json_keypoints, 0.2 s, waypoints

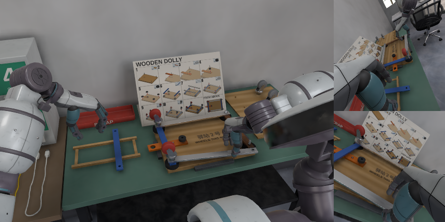R 591 -66 73, 0 3 -100, 100 -10 0, 42, tips 21 27 153, 30 89 155, 6 89 155. L 658 431 211, 0 0 -100, -34 94 0, 50, tips 21 -23 153, 30 -93 155, 6 -93 154. Base. Camera -89 341 771, 80 -19 -57, -25 -97 -3
{"right": {"points": [590.5, -69.6, 193.0, 560.0, -63.4, 73.0, 621.5, -69.5, 73.0], "thumb": [21.4, 26.8, 152.8], "index": [29.5, 88.9, 154.8], "middle": [5.9, 89.0, 154.5]}, "left": {"points": [658.0, 431.5, 331.3, 646.1, 464.3, 211.3, 669.8, 398.7, 211.3], "thumb": [21.4, -23.0, 153.0], "index": [29.8, -93.4, 154.8], "middle": [5.9, -92.8, 154.4]}, "base": [0.0, 0.0, 0.000]}

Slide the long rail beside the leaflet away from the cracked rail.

{"right": {"points": [613.2, -67.0, 220.9, 582.8, -60.8, 101.0, 643.8, -67.2, 100.9], "thumb": [21.5, 26.5, 152.8], "index": [29.5, 88.8, 154.8], "middle": [5.9, 89.1, 154.5]}, "left": {"points": [657.3, 431.4, 332.1, 645.5, 463.5, 212.0, 669.8, 398.6, 212.3], "thumb": [21.6, -23.1, 153.2], "index": [29.7, -93.5, 154.8]}, "base": [0.1, -0.1, 0.000]}
